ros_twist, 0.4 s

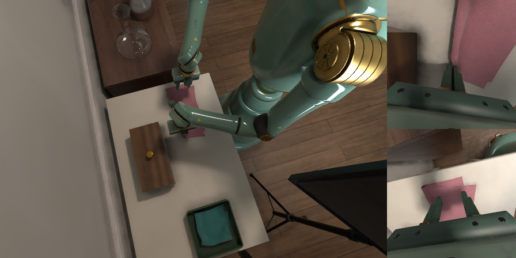R 414 56 865, 16 5 -99, -93 -32 -17, 44. L 410 270 843, 6 3 -100, -95 -31 -7, 3. Base. Camera 351 517 1738, 1 -28 -96, -100 -4 0

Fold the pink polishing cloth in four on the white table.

right_twist: {linear: {x: -0.037, y: -0.010, z: -0.038}, angular: {x: -0.01, y: 0.07, z: 0.00}}
right_gripper: {position: 0.044}
left_twist: {linear: {x: 0.000, y: 0.000, z: 0.000}, angular: {x: 0.00, y: 0.00, z: 0.00}}
left_gripper: {position: 0.004}
cmd_vel: {linear: {x: 0.000, y: 0.000}, angular: {z: 0.000}}
